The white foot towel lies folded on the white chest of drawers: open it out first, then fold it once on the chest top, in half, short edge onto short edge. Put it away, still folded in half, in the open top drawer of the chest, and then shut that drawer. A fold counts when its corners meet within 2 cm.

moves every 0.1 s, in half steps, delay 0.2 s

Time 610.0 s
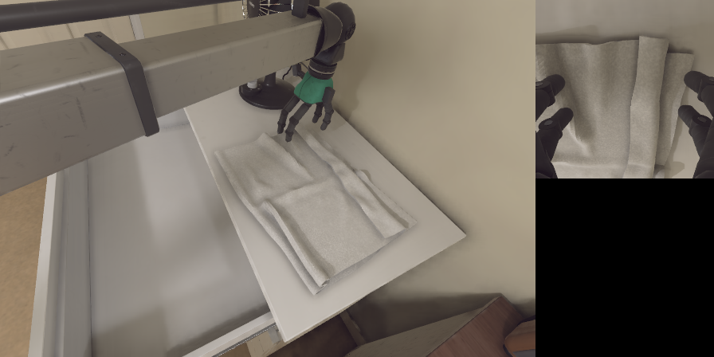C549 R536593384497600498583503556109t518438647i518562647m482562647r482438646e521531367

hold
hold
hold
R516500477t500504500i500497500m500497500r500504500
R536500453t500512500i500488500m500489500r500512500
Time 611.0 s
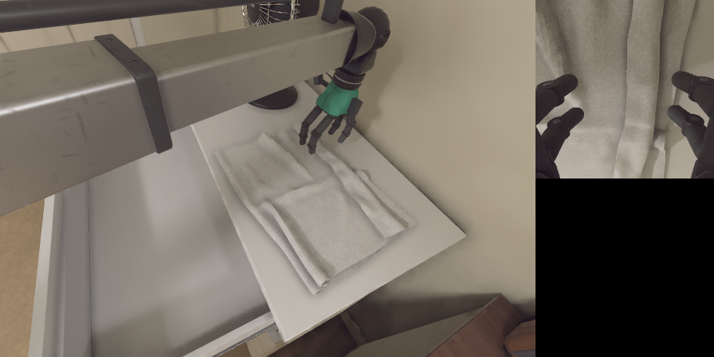C549 R551592365497600499583503556083t518450647i518549647m482550647r482449646e534530349

R565500411t500502500i500499500m500498500r500501500
R552500428i500496500m500496500r500503500
R536500453i500503500m500502500r500496500
R518500477
R504500494t500501500
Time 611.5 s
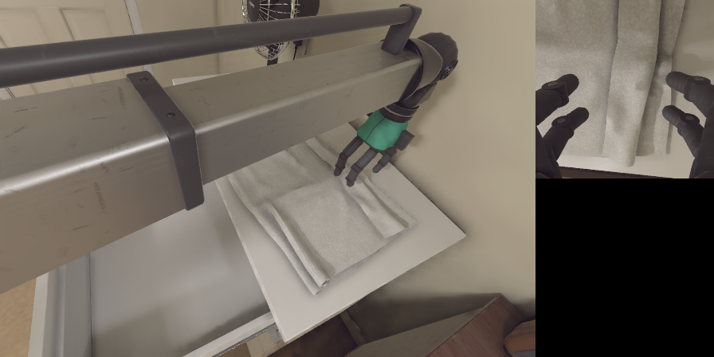C549 R566592344497600499583503556078t518451647i518546647m482546647r482455646e548530330

hold
hold
R482500531500502500500
R461500561500504500500
R454500573500506500500
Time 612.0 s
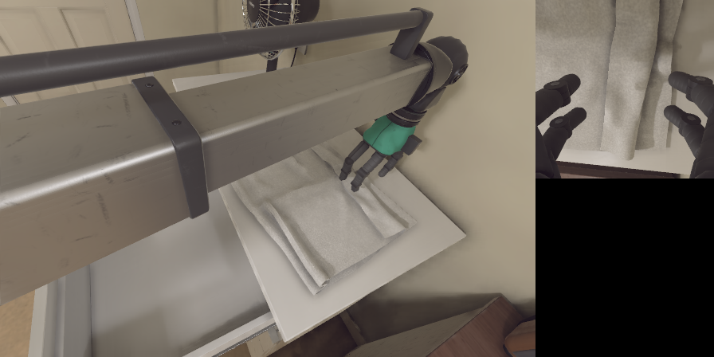C549 R565592345497600499583503555080t518452647i518548647m482548647r482452646e547530331

R459500565500508500500
R475500540
R491500513
hold
R500500500
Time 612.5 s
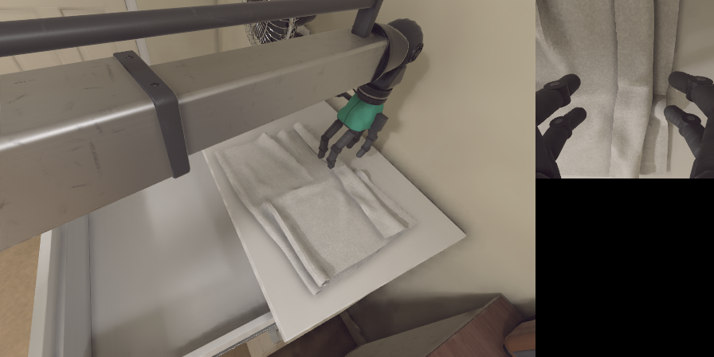C549 R557592358497600498586503551080t518452647i518548647m482548647r482452646e540530343

hold
R500510498e498510500
R500526500e498526500
R500540500e498538500
R500542500e498542500
